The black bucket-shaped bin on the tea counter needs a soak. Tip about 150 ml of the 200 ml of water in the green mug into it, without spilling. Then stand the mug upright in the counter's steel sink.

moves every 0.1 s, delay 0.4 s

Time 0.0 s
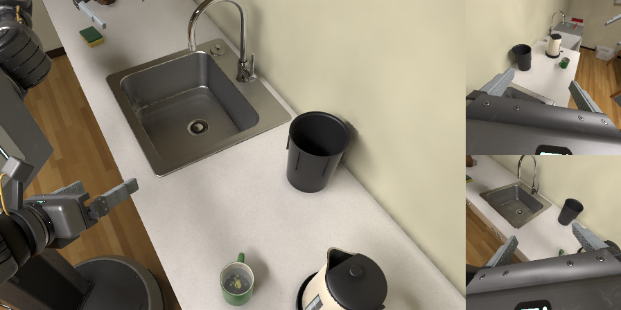C553 R446629329539550577590460480110e426611217 L433623445572540443434514426110e341645481

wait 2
L503499499
L507498499500501500500
L512497498501502500500
L518497497501503501500
L523496495501504501500
L528496494501504501500
L533496491502505501500
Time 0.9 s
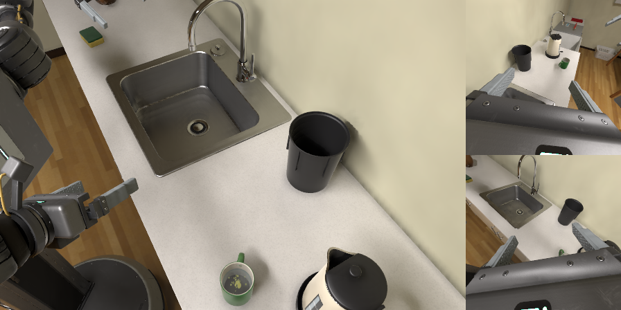C553 R446629329539550577590460480110e426611217 L436622445571541443433514427110e344643483

L538497487502505502500
L543499483502506502500
L546502479501506503500
L549506475502506504500
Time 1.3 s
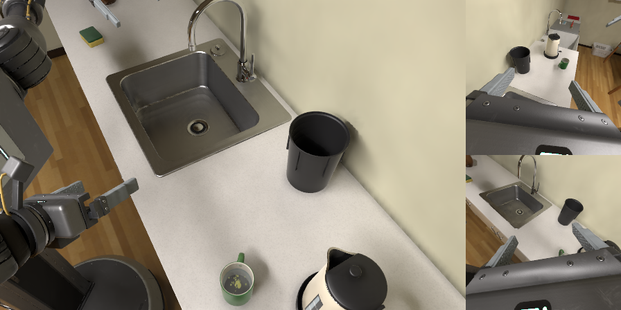C553 R446629329539550577590460480110e426611217 L444621443568542440429514431110e351639487

L552510469502506504500
L553514463503507504500
L553520457503507505500
L552526452503506506500
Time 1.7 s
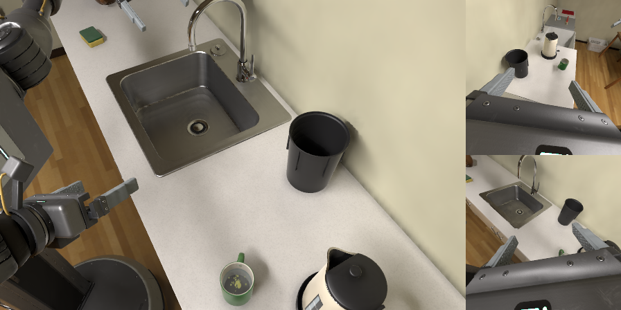C553 R446629329539550577590460480110e426611217 L462621437560546435423512437110e369631494

L549532448503506506500
L545538443504506506500
L540543439505506506500
L534548437506505506500e569500468
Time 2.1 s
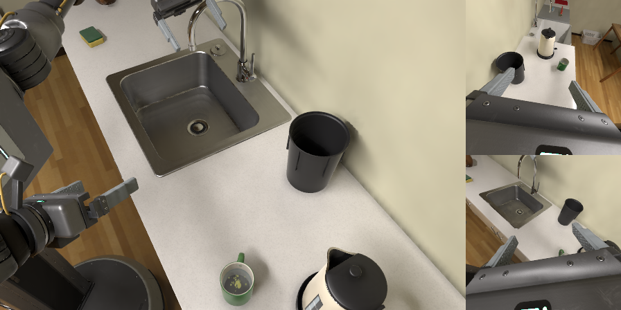C553 R446629329540550577590460480110e426611217 L483628422550553432416509446110e395622495

L528552435506505506500e565501463
L521554435506505505500
L513556435506506505500
L506556438506505504500
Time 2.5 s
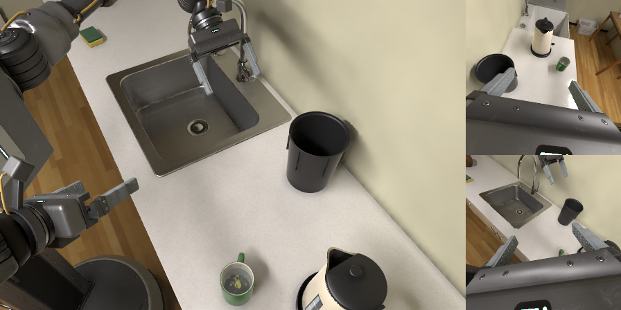C553 R446629329540550577590460480110e426611217 L500643400539561431412504454110e424619487

L501555440506505504500
L496554444507505503500e539517451
L492551448506505502500e533513453
L488548451506504502500
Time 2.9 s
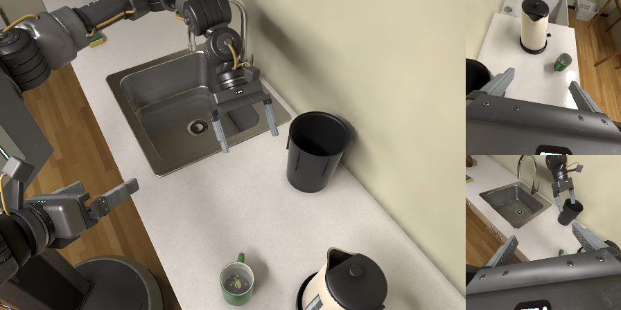C553 R446629329539550577590460480110e426611217 L508665374528569433408500461110e449621472

L485543456505504501500
L485536462504504501500
L485532469504504500500
L487527474503503500500
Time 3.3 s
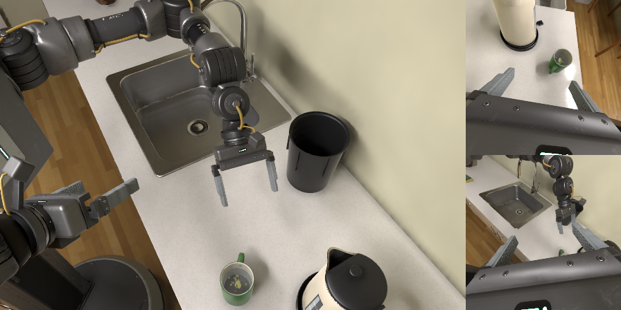C553 R446630329539550577590461480110e426611217 L507686352521576438405499467110e465627453

L489521479502502500500e507507478
L491514485502501500500e505504484
L494509491501501500500e503502489
Le501502496
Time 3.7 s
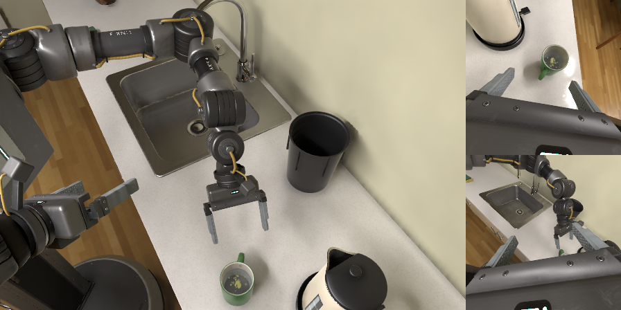C553 R446629329539550577590460480110e426611217 L502700337516580442404499473110e472634438

L499501499
hold
hold
hold
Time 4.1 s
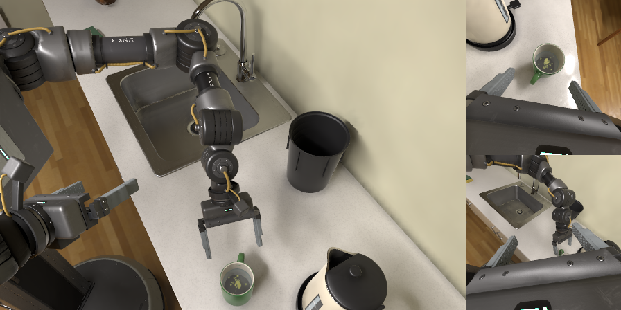C553 R446629329539550577590461480110e426611217 L499706332515581443403500474110e475637431

L500502498
L500505496
L499511493
L500516489
L500522485
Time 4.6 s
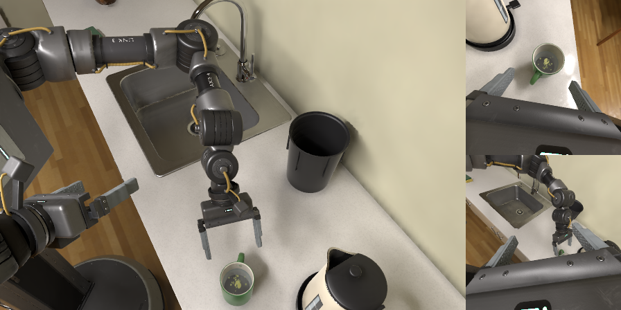C553 R446629329539550577590461480110e426611217 L499706332515581443403500474110e475637431

L501525481
L502526481
L504525482
L504521485
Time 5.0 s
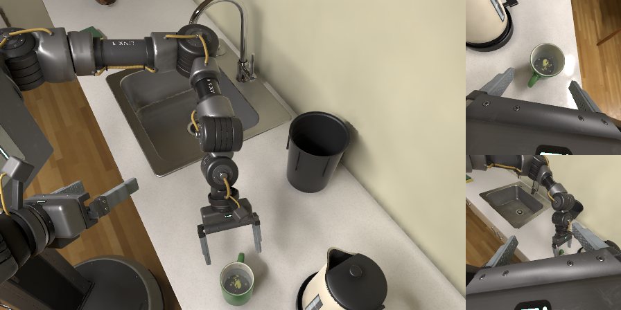C553 R446629329539550577590460480110e426611217 L499710329515581443403499475110e475640428

L503519487
L502515489
L502512492
L502507495
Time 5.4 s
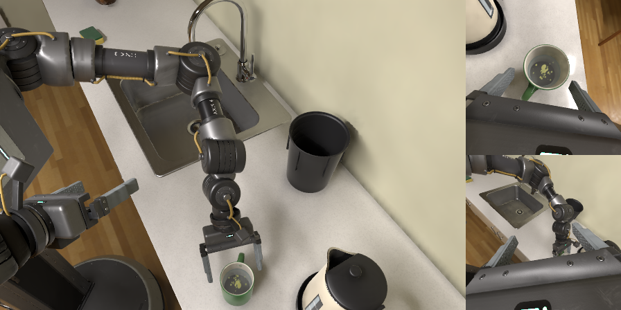C553 R446629329539550577590461480110e426611217 L500720322515581443403499475110e476646420

L501504497
hold
hold
hold
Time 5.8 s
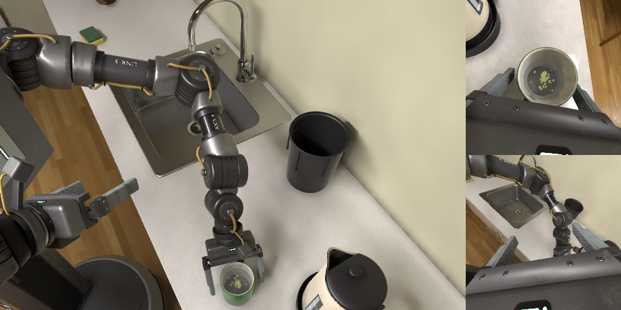C553 R446629329539550577590460480110e426611217 L501727317515581443403500475110e475651414

L500500500500500500460
L500500500500500500460
L500500500500500500460
hold
hold
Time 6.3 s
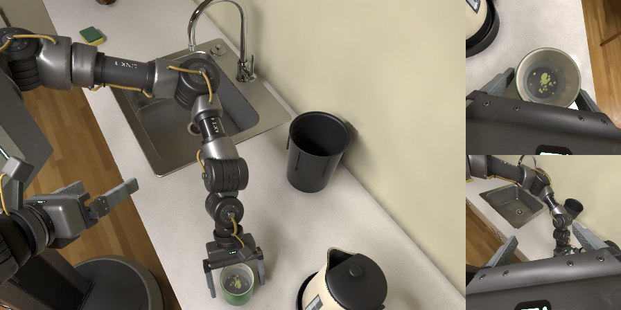C553 R446629329539550577590460480110e426611217 L501728317515581443403500474110e475651413

hold
L500499500500500500460
L500499500500500500460
L500500500500500500460
L500500500500500500490
L500500500500500500490
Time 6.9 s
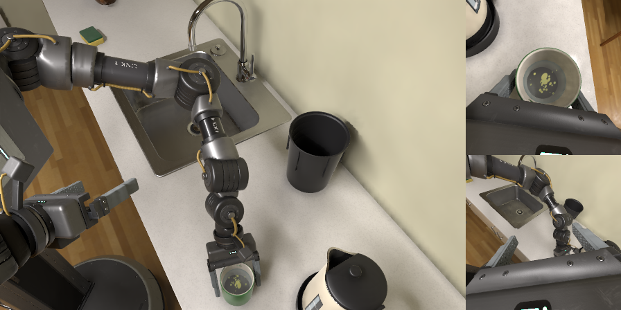C553 R446629329539550577590460480110e426611217 L501728317515581443403500474083e475651413

L500500500500500500490
hold
hold
hold
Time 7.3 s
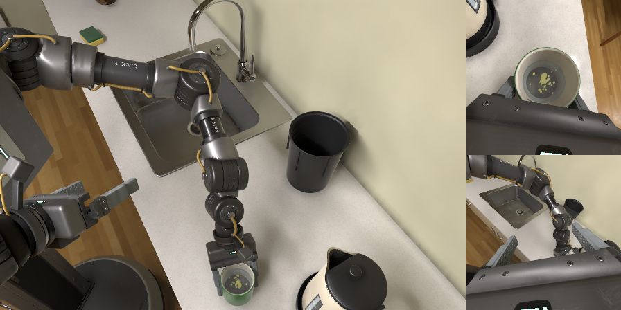C553 R446629329539550577590460480110e426611217 L501728317515581443403500475077e475651413

hold
hold
L500496500
L500491500
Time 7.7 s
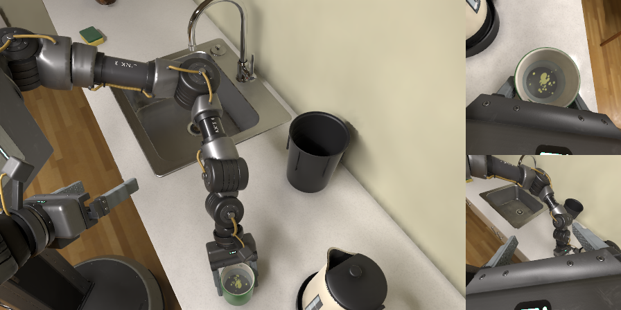C553 R446629329539550577590460480110e426611217 L501728317515581443403500475077e475651413

L501482501
L502475505500499500500
L504468513
L508464521500498500500
L513462530500496500500
